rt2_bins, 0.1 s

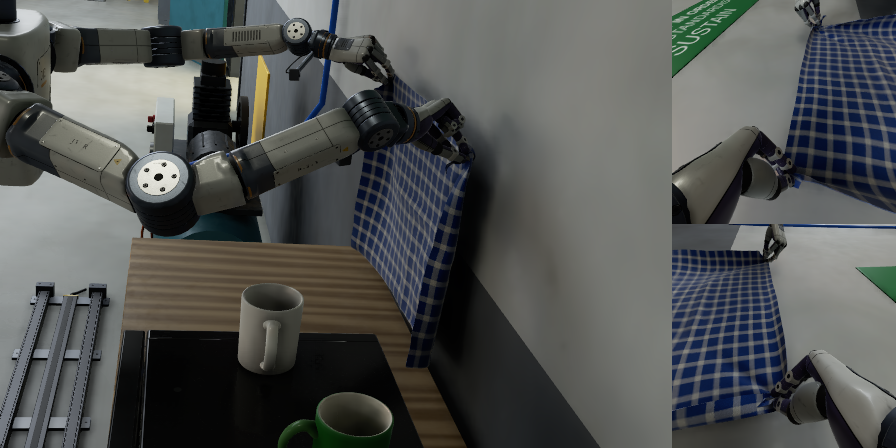R 830 -272 470, 85 0 -53, 27 86 43, 0, tips 14 38 125, 25 48 125, 6 52 126, -11 43 56, -22 42 51. L 833 269 468, 85 0 -53, -32 79 -52, 0, tips 13 -37 125, 24 -48 125, 6 -52 127, -10 -43 56, -22 -42 51. Base. Camera 337 -1546 860, 21 90 -38, 98 -18 12

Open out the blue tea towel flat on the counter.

0 122 128 125 123 130 132 255 128 128 128 128 128 128 128 128 128 128 128 128 128 128 128 122 128 124 133 130 126 255 128 128 128 128 128 128 128 128 128 128 128 128 128 128 128 128 128 128
